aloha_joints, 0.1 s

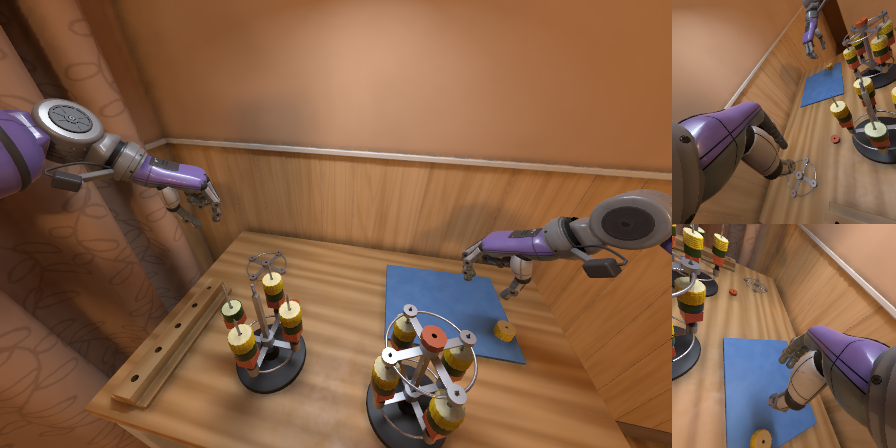R joints 102 79 -95 110 95 -49 -12, 441 -294 169, 0 0 -100, 77 64 0, 50, tips 15 15 125, 24 79 125, 7 80 125, -10 40 66. L joints -54 120 64 82 139 -57 -63, 524 261 261, 13 -10 -99, -36 92 -14, 10, tips 15 -29 124, 15 -65 125, 7 -43 74, -10 -40 66. Torso joints 519. Base. Camera 116 0 532, 82 0 -57, 0 -100 0
[-0.950, 2.100, 1.122, 1.423, 2.421, -0.986, -1.108, 0.10, 0.015, -0.029, 0.124, 0.015, -0.065, 0.125, 0.007, -0.043, 0.074, -0.010, -0.040, 0.066, 1.776, 1.383, -1.650, 1.919, 1.666, -0.854, -0.214, 0.52, 0.015, 0.015, 0.125, 0.024, 0.079, 0.125, 0.007, 0.080, 0.125, -0.010, 0.040, 0.066, 0.519, 0.000, 0.000, 0.000]

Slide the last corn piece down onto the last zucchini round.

[-0.951, 2.101, 1.121, 1.421, 2.421, -0.987, -1.108, 0.10, 0.015, -0.029, 0.125, 0.015, -0.065, 0.125, 0.006, -0.043, 0.074, -0.010, -0.040, 0.066, 1.726, 1.437, -1.642, 1.833, 1.781, -0.844, -0.427, 0.52, 0.015, 0.014, 0.124, 0.024, 0.078, 0.125, 0.007, 0.080, 0.125, -0.010, 0.041, 0.065, 0.519, 0.000, 0.000, 0.000]
